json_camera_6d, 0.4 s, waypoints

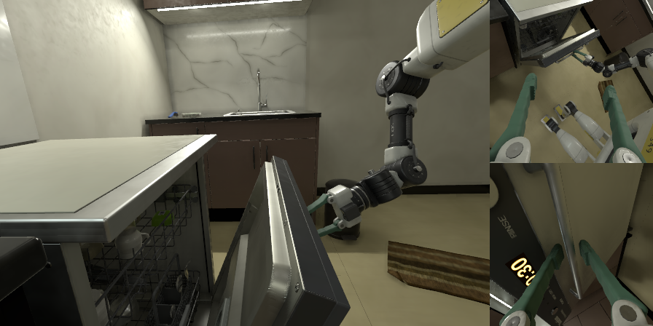R 131 173 585, -89 45 -7, 43 88 21, 30. L 200 -223 -5, -16 55 82, 71 -51 48, 124. Camera 952, -4 -97 -25
{"right": {"position": [0.131, 0.173, 0.585], "rotation": [-0.154, -0.158, 0.975, 0.427, 0.879, 0.210], "gripper": 0.030}, "left": {"position": [0.200, -0.223, -0.005], "rotation": [-0.682, -0.662, 0.310, 0.714, -0.512, 0.477], "gripper": 0.124}}

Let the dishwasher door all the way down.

{"right": {"position": [0.166, 0.143, 0.583], "rotation": [-0.170, -0.167, 0.971, 0.465, 0.855, 0.229], "gripper": 0.030}, "left": {"position": [0.200, -0.223, -0.005], "rotation": [-0.682, -0.662, 0.310, 0.714, -0.512, 0.477], "gripper": 0.124}}
